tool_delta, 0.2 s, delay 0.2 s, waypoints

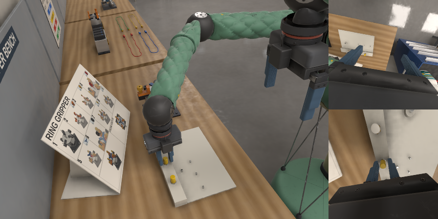R -60 641 565, 0 100 0, 94 0 34, 26. L 216 311 418, 0 100 0, 24 0 -97, 110. Camera 686, -6 61 79, 99 10 0

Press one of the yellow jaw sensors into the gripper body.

R500500500501500500474 L500500500500500500500
